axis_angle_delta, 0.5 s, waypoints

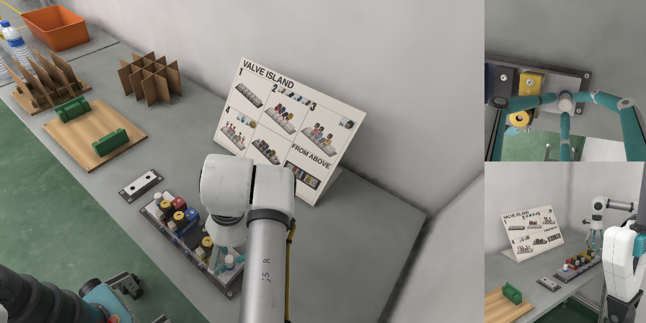R 393 -359 75, -1 -1 -100, -34 -94 1, 29, tips 0 -21 199, 18 10 199, -18 10 200. Base. Camera 215 -532 696, 51 42 -75, 65 -76 2

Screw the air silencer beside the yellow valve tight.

position: 0.0 0.0 0.0; rotation: -0.09 0.15 0.98 1.6; gripper: 2.0; thumb: 0.0 0.4 0.0; index: -0.4 -0.2 0.0; middle: 0.5 -0.3 0.0
